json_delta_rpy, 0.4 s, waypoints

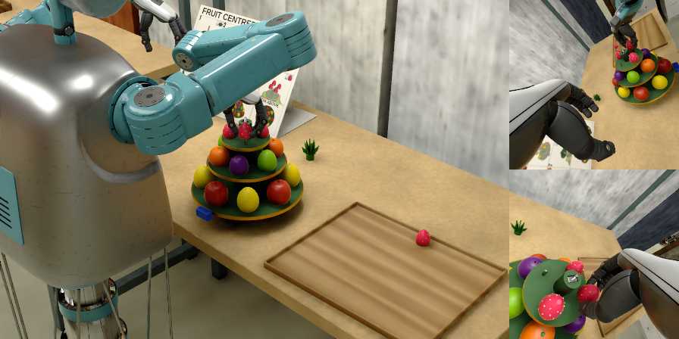R 414 -79 1083, 0 0 -100, 64 -77 0, 25, tips 15 27 124, 21 68 125, 4 66 125. L 458 239 1184, 0 0 -100, -53 85 0, 55, tips 15 -12 124, 21 -81 125, 4 -82 125. Base. Camera -697 -1176 1897, 62 60 -51, 69 -73 -2

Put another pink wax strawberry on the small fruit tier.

{"right": {"position": {"x": -0.4, "y": -1.6, "z": -4.1}, "grip": 0.11, "thumb": {"thumb_x": 0.6, "thumb_y": 9.3, "thumb_z": -2.1}, "index": {"index_x": -0.8, "index_y": -6.1, "index_z": -1.0}, "middle": {"middle_x": 0.7, "middle_y": -2.6, "middle_z": -0.6}}, "left": {"position": {"x": -0.4, "y": -0.3, "z": 0.3}, "rotation": {"roll": 0.2, "pitch": 0.1, "yaw": -0.5}, "thumb": {"thumb_x": -0.7, "thumb_y": -0.3, "thumb_z": -0.1}, "index": {"index_x": 0.0, "index_y": 0.3, "index_z": -0.1}, "middle": {"middle_x": 0.1, "middle_y": 0.8, "middle_z": 0.0}}, "base": {"forward": -0.3, "left": 0.8, "turn_left": 0.0}}
